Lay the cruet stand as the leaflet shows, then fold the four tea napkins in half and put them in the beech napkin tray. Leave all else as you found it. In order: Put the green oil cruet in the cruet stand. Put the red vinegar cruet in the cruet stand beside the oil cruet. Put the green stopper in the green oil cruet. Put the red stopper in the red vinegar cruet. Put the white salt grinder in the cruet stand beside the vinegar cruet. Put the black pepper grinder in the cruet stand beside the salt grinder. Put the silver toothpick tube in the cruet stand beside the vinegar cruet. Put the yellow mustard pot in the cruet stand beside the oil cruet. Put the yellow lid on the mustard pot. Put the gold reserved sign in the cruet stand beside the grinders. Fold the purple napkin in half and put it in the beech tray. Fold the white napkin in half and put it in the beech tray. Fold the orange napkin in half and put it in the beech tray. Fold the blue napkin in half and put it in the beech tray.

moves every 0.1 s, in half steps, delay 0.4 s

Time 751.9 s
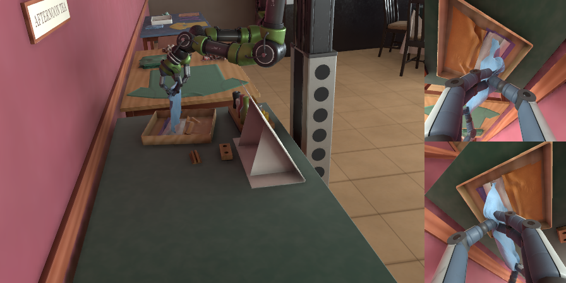C525 R455632704481597488591513461000t500494642i512505644m488506644e566581723 L448629662485596523405492471000t500498643i512486646m488482645e549582613

R509524492502498499500 L511524491
R514522494 L519522493500498500500
R522518496501498498500 L526518495501498498500
R530516496499498498500 L532516497
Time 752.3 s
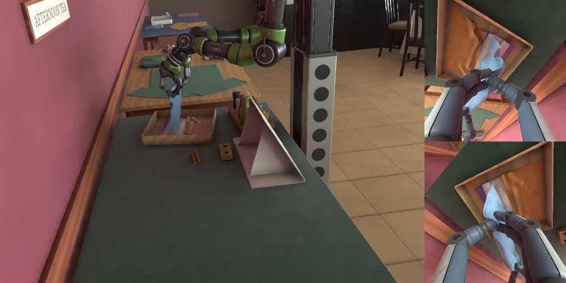C525 R455635703481597488591513461000t500494642i512505644m488506644e565581723 L448632661485596522405492471000t500498643i512486646m488482645e549582613

R532516497 L534516498499500498500
R532516497 L535516496499500498500
R530516496 L530516496
R532516497502500499500 L530516496
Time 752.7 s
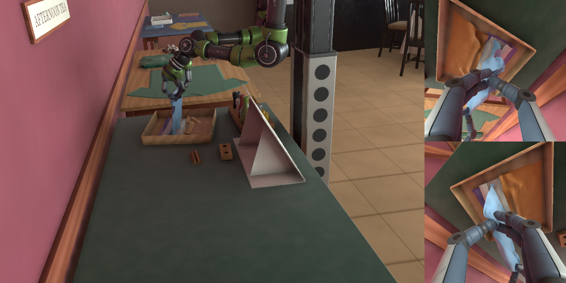C525 R457638703482598489592513462000t500494642i512505644m488506644e566581724 L450635660486597522405493470000t500498643i512486646m488482645e551583612

R532516497 L530518496501500498500
R530516496 L532516497
R532516497502500501500 L530516496501500498500
R530516496 L530516496499500498500
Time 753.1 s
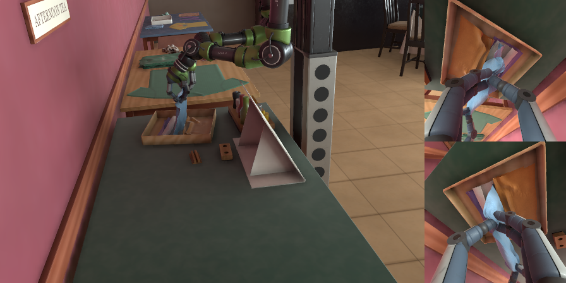C525 R461641702483598488592512463000t500494642i512505644m488506644e570580725 L455637659487597521405494470000t500498643i512486646m488482645e554583611

R530518496502500501500 L530518496
R530518496504500501500 L530518496497502497500
R530520496 L530520496
R528518496504500501500 L528520496497502497500
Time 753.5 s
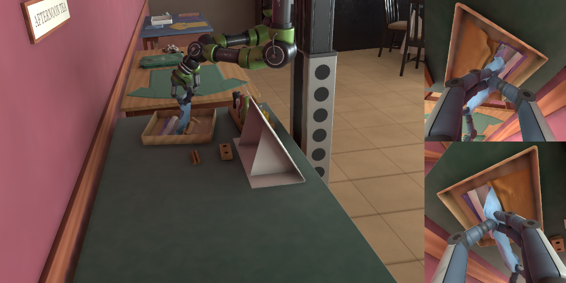C525 R467644702483598490592512463000t500494642i512505644m488506644e574578727 L461641659488597521405495470000t500498643i512486646m488482645e558583608

R528520496504500501500 L528520498496500499500
R530520498504500499500 L528518498496500499500
R530520498504500501500 L528520498497500497500
R528520498506500502500 L528520496
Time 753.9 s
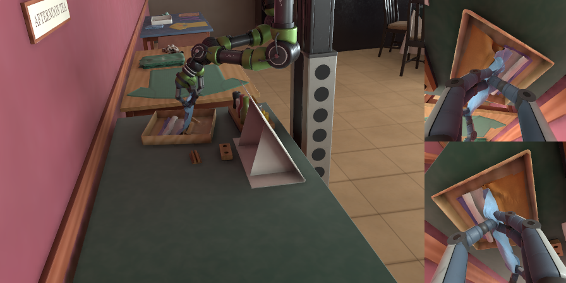C525 R471647701483598491592513463000t500494642i512505644m488506644e576577730 L465644658490597520404496471000t500498643i512486646m488482645e561583607

R528520496506500502500 L528522498
R528522496506500502500 L528522498499500498500
R528522496507500504500 L526522497499500498500
R526522495507500504500 L526522497499502496500
